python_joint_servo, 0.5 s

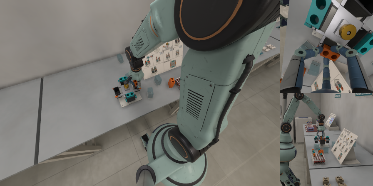R joints -7 11 122 -2 39 10, 385 43 132, 2 0 -100, 100 -4 2, 26, tips 0 -20 145, 19 11 146, -19 11 146. Torso joints 291. Base. Camera 32 182 665, 45 -21 -87, -42 -91 0
arm.servo_j([-0.114, 0.194, 2.128, -0.029, 0.682, 0.175])
arm.gripper.move(0.026)
arm.move_thumb(0.000, -0.020, 0.145)
arm.move_index(0.019, 0.011, 0.146)
arm.move_middle(-0.019, 0.011, 0.146)
torso.move(0.291)
base.move(0.000, 0.000, 0.000)

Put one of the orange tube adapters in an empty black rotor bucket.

arm.servo_j([-0.113, 0.199, 2.131, -0.029, 0.674, 0.175])
arm.gripper.move(0.013)
arm.move_thumb(0.000, -0.019, 0.144)
arm.move_index(0.017, 0.010, 0.145)
arm.move_middle(-0.017, 0.011, 0.145)
